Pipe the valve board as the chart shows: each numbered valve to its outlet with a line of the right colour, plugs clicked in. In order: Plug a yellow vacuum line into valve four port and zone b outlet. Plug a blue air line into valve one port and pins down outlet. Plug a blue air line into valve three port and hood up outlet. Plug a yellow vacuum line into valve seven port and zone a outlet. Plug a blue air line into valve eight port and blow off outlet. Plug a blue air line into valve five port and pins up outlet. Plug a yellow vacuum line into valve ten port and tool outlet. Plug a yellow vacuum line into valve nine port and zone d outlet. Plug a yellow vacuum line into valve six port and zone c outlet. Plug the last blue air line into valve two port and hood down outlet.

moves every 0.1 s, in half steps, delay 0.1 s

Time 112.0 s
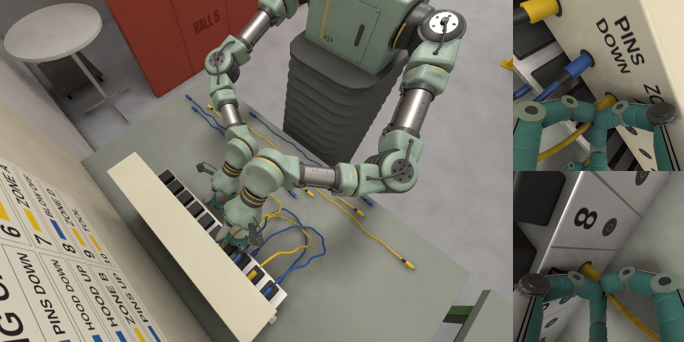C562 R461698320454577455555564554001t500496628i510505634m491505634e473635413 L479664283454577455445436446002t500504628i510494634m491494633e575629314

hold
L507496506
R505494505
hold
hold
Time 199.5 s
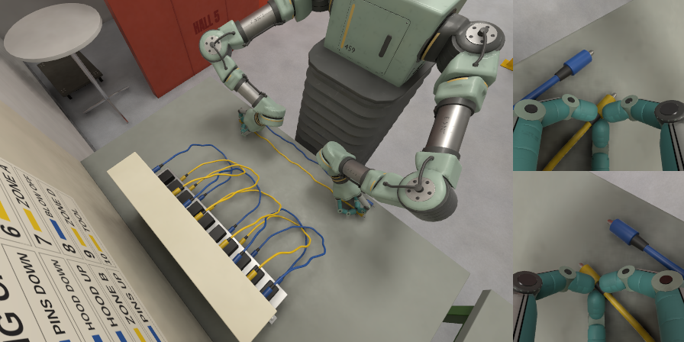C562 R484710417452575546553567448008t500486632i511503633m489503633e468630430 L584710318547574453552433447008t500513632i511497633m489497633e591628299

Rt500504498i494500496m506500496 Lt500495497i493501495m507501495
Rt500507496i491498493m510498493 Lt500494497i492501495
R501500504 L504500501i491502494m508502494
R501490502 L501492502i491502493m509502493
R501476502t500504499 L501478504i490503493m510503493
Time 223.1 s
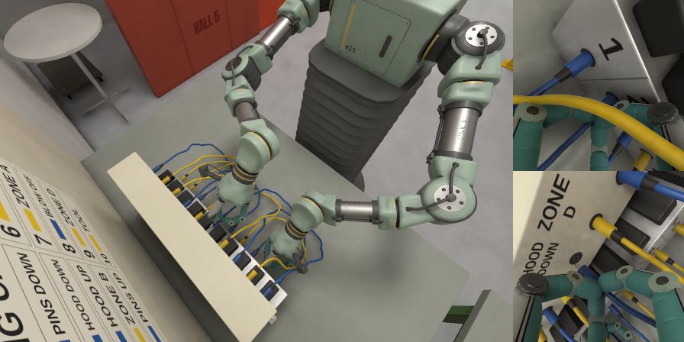C562 R474662297454576455554565553001t500495628i510503634m490503634e489626393 L506698273454577455445436446002t500504628i510495634m490495634e599629296

L509496506
hold
L505496505
hold
hold
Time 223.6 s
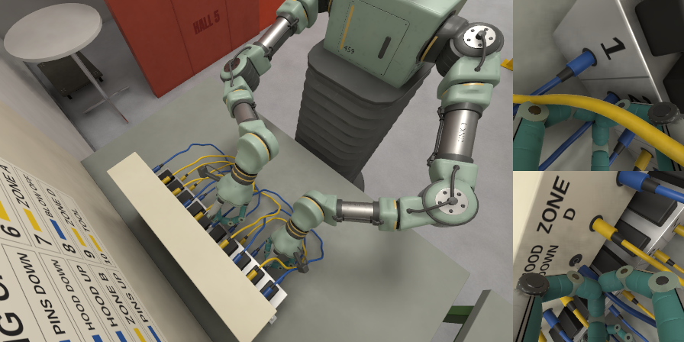C562 R473662297454576455555564554001t500495628i510503634m490503634e489626393 L507698274454577455445436447001t500505629i509496635m490497635e601629295

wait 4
R503496505
hold
hold
hold
R499500504t500506497i481491484m519492484
R496502501t500505498i482492486m517493486
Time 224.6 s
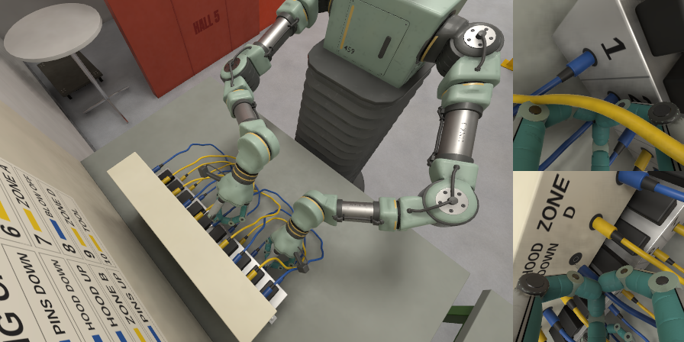C562 R474662297454576455555564554001t500495628i510503634m490503634e489626393 L507698274454576455445436447001t500506629i509496635m490497635e601629295

R494506498t500504498i483493487m516493487
R495506497t500503499i484493488m515494488
R495506497i485494489m515494489
R495504495m514494489
R498504493i486494490m514495490
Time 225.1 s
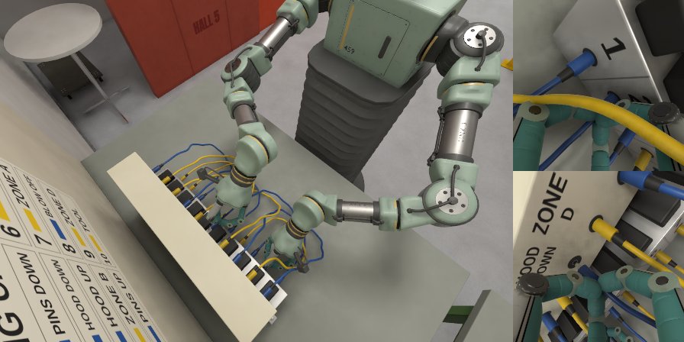C562 R473664296454577455555564554001t500495629i510503634m490503634e490627392 L507698274454576455445436447001t500506629i509496635m490497635e601629295

R498502493t500502499
R499498496m513495490
R497494497
R496492499
R496490499
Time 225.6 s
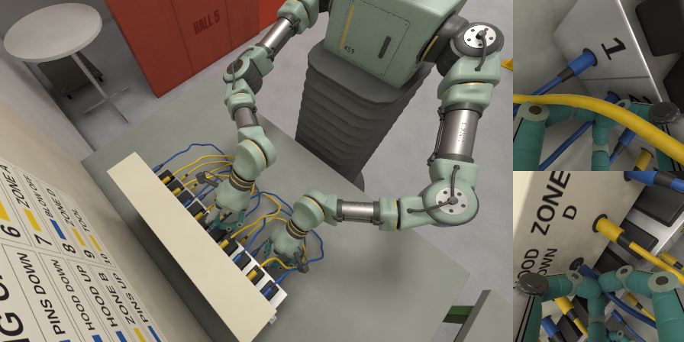C562 R472665294454577455555564554002t500494629i510503634m490503634e491626391 L507698274454576455445435447001t500506629i509496635m490497635e601629295

R496488499
R496488499t500502499
hold
hold
Ri487494490
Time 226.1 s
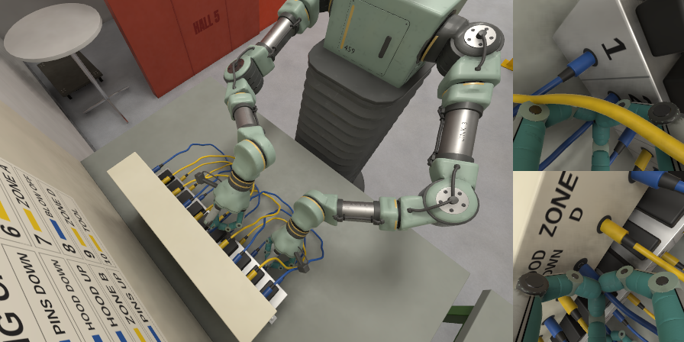C562 R472664294454577455555564554002t500494629i510504635m490504634e492625390 L507698274454576455445435447001t500506629i509497635m490497635e601629295

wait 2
R494492498t500505497i482492486m517492486
R491492495t500507496i480490483m520491483
R486490492t500508495i479490482
R483490487m520490482
R484492490i479489482
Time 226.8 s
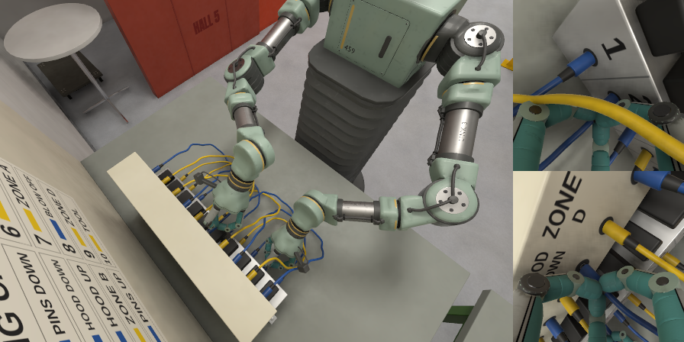C562 R471664293454577455555564554001t500495629i510504635m490504635e492625390 L507698274454576455445435447001t500506629i509497635m490497635e601629295

hold
R494494498m521489482
R499494504
R504496507
R508496510
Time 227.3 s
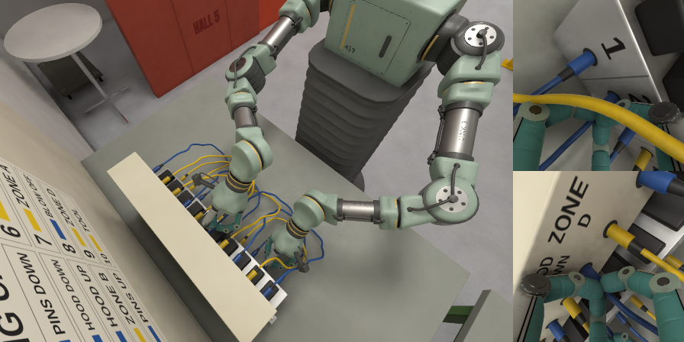C562 R470663293454577455555564554001t500496629i510505635m490505635e493624389 L507698274454576455445435447001t500506629i509497635m490497635e601629295

R508496510
Rt500507495 L503496505
Lt500492495i479510482m521509482
hold
hold
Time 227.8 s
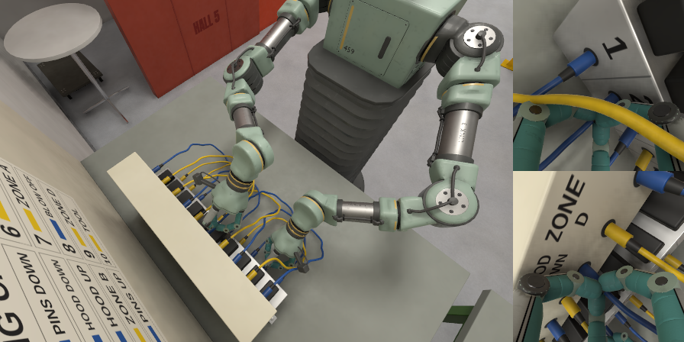C562 R471664293454576455555564554001t500495629i510503635m490503635e492625390 L507698274454577455445436447001t500506629i509497635m490497635e601629295

R508496508t500507496i480491483m519491483 L504496507t500494496i481508484m519508484
R511494511t500502499i488495490m512495490 L506496510t500498499i489504490m512504490
R513492514t500491502i501503496m499503496 L509494513t500508502i501497496m499496496
R516488517t500494502i500503497m500503497 L512490516t500506503i501497498m499496498
R519478522t500489503i507507498m493508498 L517478521t500511503i507493498m493492498
R521468528 L520466526499500502500i507494500m493494500
R523462552i505503500m495503500 L521458545491500510500i505497500m495497500
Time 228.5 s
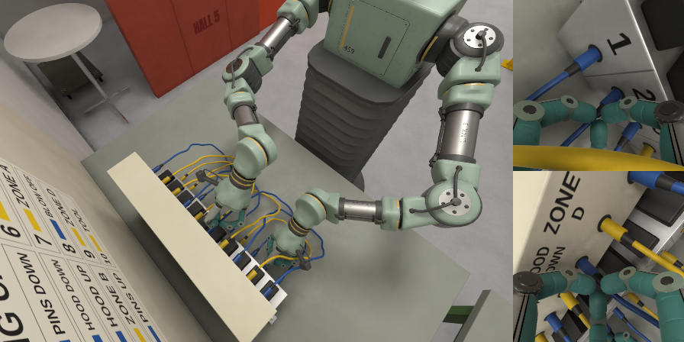C562 R473662295454576455555565553010t500487632i511506632m489506632e491625391 L509697276454576455445436447011t500513632i511494632m488493632e603629295

R529460578t500498500 L528454567480500520500i502499501m499500501
R540460608 L547450597469500529500
R550462629 L566444617463500538500
R559464638 L588440627463500540500
R558470642t500496500i504502500m496502500 L602438622465498538500t500504500i503498500m496498500
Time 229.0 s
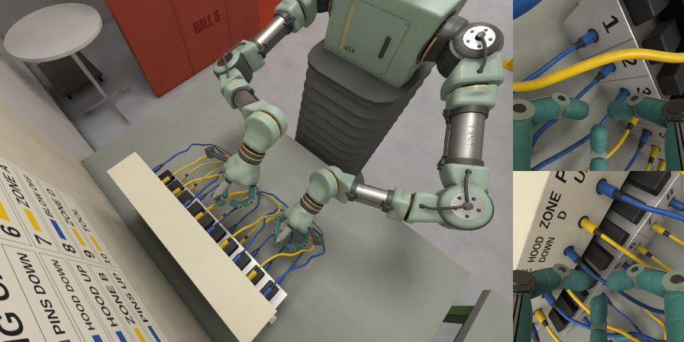C562 R479655309454576455554565553021t500482633i516509632m484509632e483627400 L515689288445564446454423456021t500519632i516490633m484491633e611633294

R541478648499508502500t500487500i511506500m489506500 L600426597474492528500t500512501i510494500m489494500
R515484655497516503500t500485504i517510509m483510509 L590414565485484517500t500515505i517490509m483490509
R479488658494524507500t500481512i518510513m482510513 L570402525499476502500t500519512i522488514m478487514e509524513
R453490655493530511500t500475513i520512511m480511511 L551398497511470490500t500525512i520489510m480488510e486508507
R441492646493530511500t500478508i518511506m482510506 L538402481516468486500t500523508i517490505m483490505e470504504
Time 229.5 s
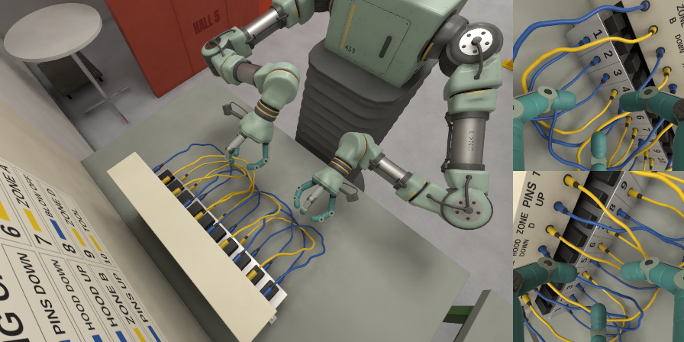C562 R486651338450574456556567548057t500465638i532518641m468519640e471625416 L534674306440544434471410467058t500535639i533481642m467481642e621646299

R441492635493530511500i512507502 L531410477519470484500e461514513
R447494622495528511500t500494500e464454590 L528420479519474484500e458510510
R455492608495526511500e471448579 L524430481518478488500e459460485
R460494595497522510500m499501500 L519434482515480490500e462394455
R469494579498518508500 L517444484512482493500e471362445
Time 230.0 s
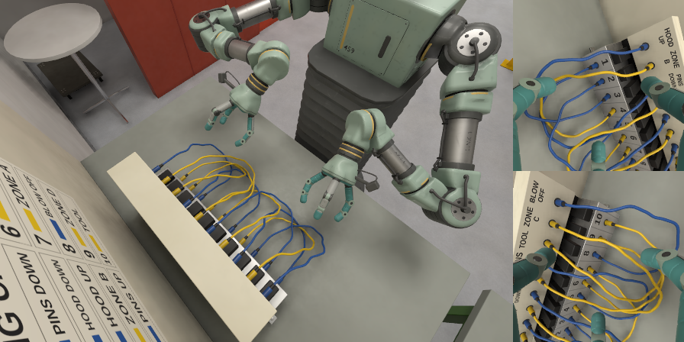C562 R475650362438568462559573535098t500442647i549529646m450528647e462617435 L540658302456557430470418452099t500558647i549471647m451471647e616646300

R475496562498514506500e490476545 L516456488510484492500e481374454
R485496541499510504500e493478527 L512472493e490418475
L509482498505494497500e495460488
hold
hold
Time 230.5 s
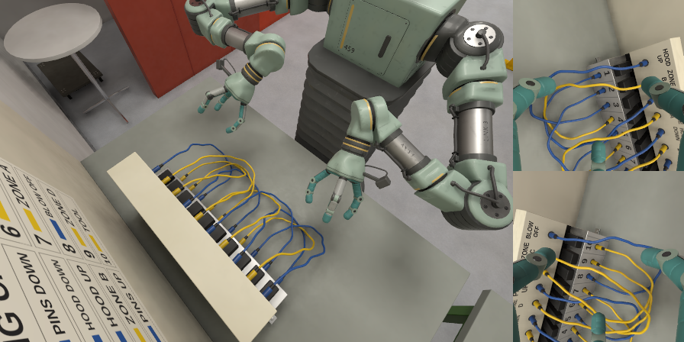C562 R468649376430564468558577527099t500442647i550529646m450529647e460611444 L543650299466564431472423443099t500558647i550471647m450471647e612624291

hold
hold
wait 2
L502496507
hold
hold
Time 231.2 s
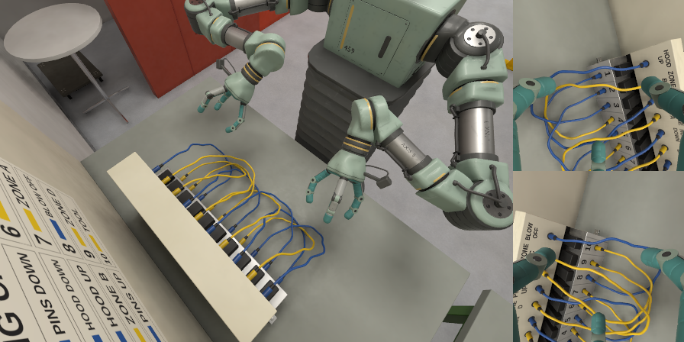C562 R468649376430564468559577527099t500442647i550529646m450529647e460611444 L543649299467564431472423442099t500558647i550471647m450471647e612624291

hold
R504498501
hold
hold
hold
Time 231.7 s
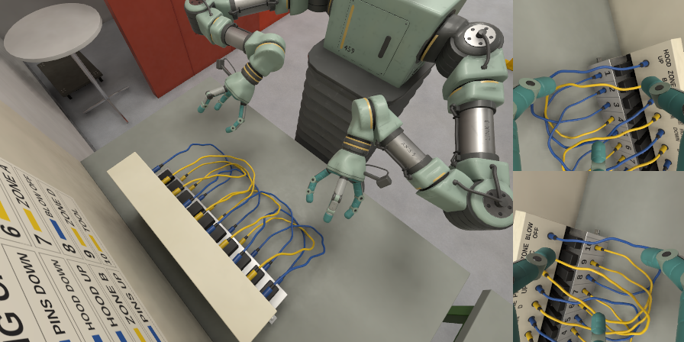C562 R468649376430564468558577527099t500442647i550529646m450529647e460611444 L544649299467564431472423442099t500558647i550471647m450471647e612623291

hold
hold
hold
hold
hold
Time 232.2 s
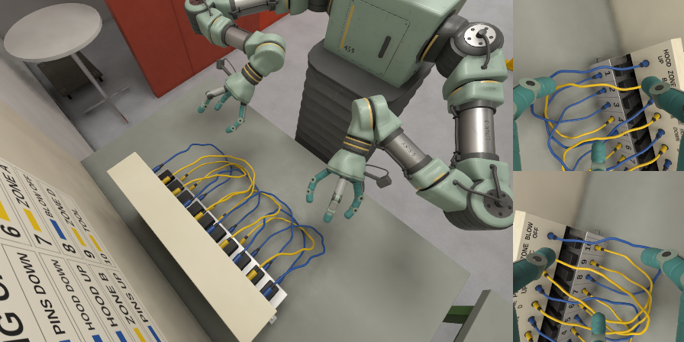C562 R468649376430564468558577527099t500442647i550529646m450529647e460611444 L544649299467564431472423442099t500558647i550471647m450471647e612623291

done
